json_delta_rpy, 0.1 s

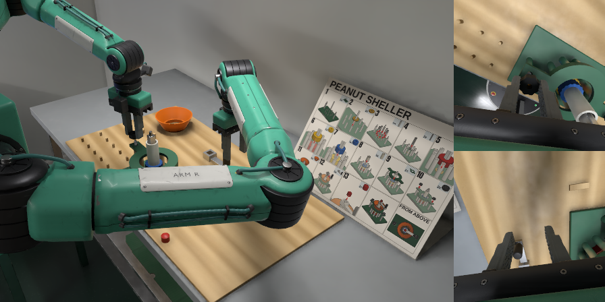R 631 -190 131, 0 0 -100, -99 14 0, 45. L 504 59 145, 0 0 -100, 15 -99 0, 27. Camera -71 -777 723, 63 55 -54, 66 -75 1

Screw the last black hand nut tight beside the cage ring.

{"left": {"position": {"x": 0.1, "y": 0.1, "z": -2.6}, "grip": 0.20}}
